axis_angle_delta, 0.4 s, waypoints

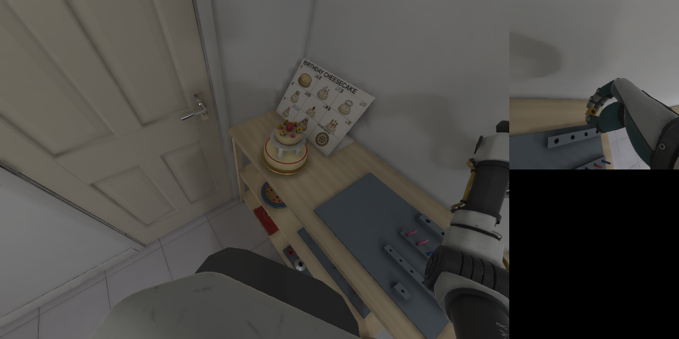R 558 -520 225, 0 0 -100, 38 -92 0, 9, tips 15 34 125, 24 58 125, 6 59 126, -10 42 57, -22 41 51. Base. Camera 63 19 695, 55 22 -80, 37 -93 -1

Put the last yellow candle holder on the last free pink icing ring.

position: 0.0 0.0 0.0; rotation: -0.47 0.08 -0.88 0.1; gripper: 0.0; thumb: 0.0 1.0 -0.3; index: -0.1 -0.4 -0.1; middle: 0.0 -0.6 -0.2; ring: 0.0 0.0 0.0; little: 0.1 -0.1 0.0
base: -3.1 4.9 11.9
